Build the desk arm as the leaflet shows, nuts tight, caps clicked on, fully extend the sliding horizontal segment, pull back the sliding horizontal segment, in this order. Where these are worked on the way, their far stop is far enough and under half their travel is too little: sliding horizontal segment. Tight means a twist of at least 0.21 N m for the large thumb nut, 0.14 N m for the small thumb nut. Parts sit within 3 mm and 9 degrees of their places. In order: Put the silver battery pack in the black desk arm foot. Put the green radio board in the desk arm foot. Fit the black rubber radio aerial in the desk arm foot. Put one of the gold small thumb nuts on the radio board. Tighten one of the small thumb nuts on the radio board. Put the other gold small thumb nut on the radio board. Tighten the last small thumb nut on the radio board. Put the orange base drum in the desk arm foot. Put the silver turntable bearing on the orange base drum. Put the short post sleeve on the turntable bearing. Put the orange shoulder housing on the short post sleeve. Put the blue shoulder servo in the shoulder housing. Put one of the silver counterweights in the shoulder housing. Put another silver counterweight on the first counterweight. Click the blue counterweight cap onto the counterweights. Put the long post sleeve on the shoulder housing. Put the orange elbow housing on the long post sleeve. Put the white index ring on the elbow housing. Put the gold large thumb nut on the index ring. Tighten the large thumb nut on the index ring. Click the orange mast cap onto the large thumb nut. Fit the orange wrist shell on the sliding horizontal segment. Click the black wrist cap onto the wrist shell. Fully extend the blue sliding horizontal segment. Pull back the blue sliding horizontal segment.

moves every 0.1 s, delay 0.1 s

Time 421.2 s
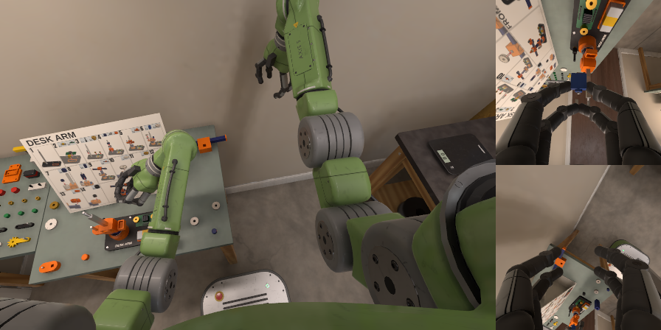C560 R518631396488599510566515426049t519467646i518532647m482533647r482466647e534593315 L408664318425560472533498406017t519516646i518483646m482495642r482506642e448633257

Li499526488
hold
hold
hold
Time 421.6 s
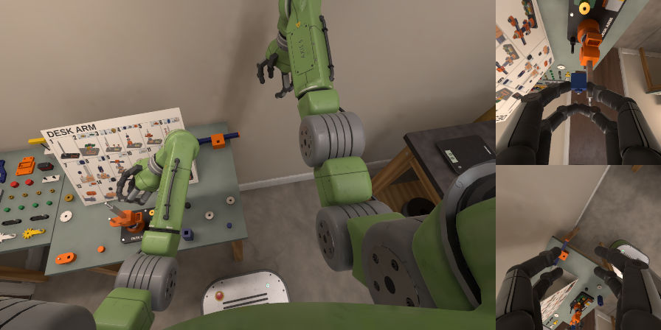C560 R521632397488599510566515426049t519467646i518532647m482533647r482466647e540593317 L411664319425560472533498406017t519516646i518483646m482495642r482506642e453632260

Li499526488
Li499526488
Li499525488
Li499525488
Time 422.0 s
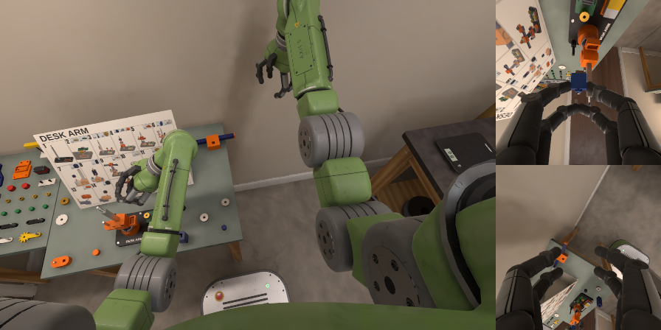C560 R519631396488599510566515426049t519467646i518532647m482533647r482466647e536593315 L409664318425560472533498406017t519516646i518483646m482495642r482506642e450633258

Li499526488
Li499526488
L504498501i499526488
L505493502500505501500i499526489
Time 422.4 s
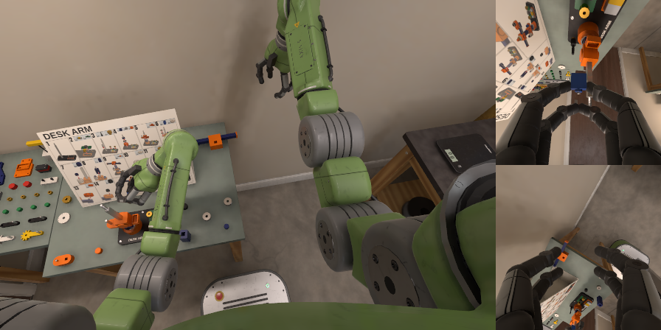C560 R519632397488599510566515426049t519467646i518532647m482533647r482466647e537593316 L409664318425560472533498406017t519516646i518483646m482495642r482506642e450633259

L507485505499511501500i499525489
L511477508499517502500i499526488
L514471511498520503500i499526488
L517467513498522503500i499525489r500487494
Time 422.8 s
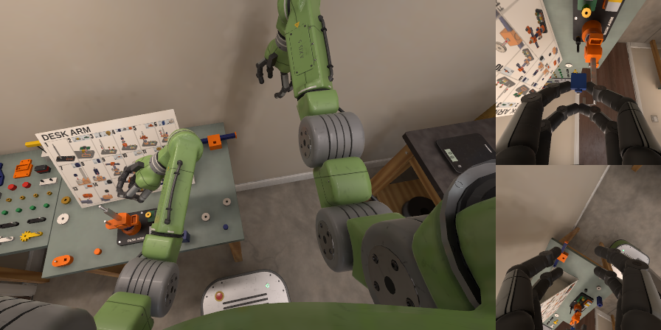C560 R519632397488599510566515426049t519467646i518532647m482533647r482466647e537593316 L413657322420558485516497401017t519516646i518483646m482495642r482506642e452633255

L518466514497523503500i499525489
L519465514497523502500i499525488
L519464513497523501500i499525488m500512493
L519463510497521500500i498525489m500512494
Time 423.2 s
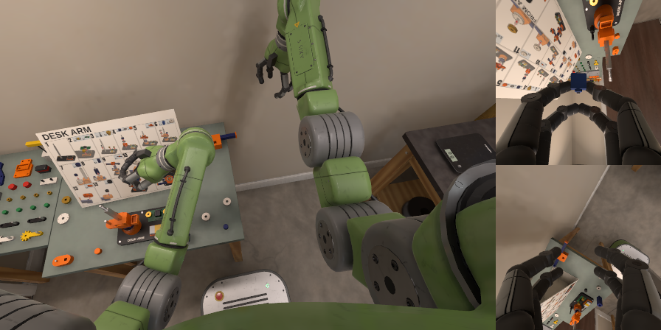C560 R519632397488599510566515426049t519467646i518532647m482533647r482466647e537593316 L420643329417555510484493402017t519516646i518483646m482495642r482506643e452632251

L520463508496519499500i498525489r500488494
L521462509496518498500i498525489
L521462509496518498500i498525489
L522462509497518498500i498525489
